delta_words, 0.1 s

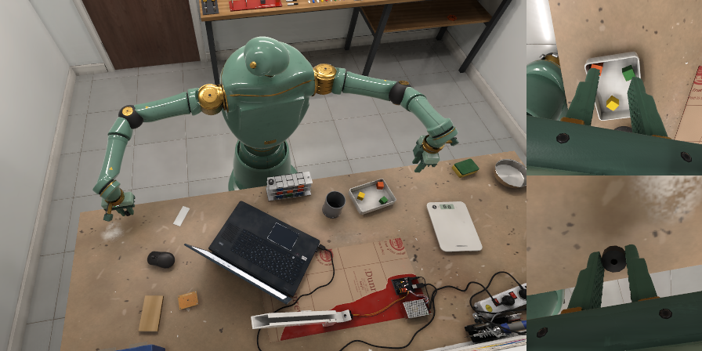R -558 1217 578, 0 100 0, -99 0 -17, 23. L 603 1056 703, 0 100 0, -5 0 -100, 31. Base. Camera 2036, 0 85 53, 100 0 0

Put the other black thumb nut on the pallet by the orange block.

R right 3 up 6 away 1 ccw 1 close 22 L right 0 B500500500
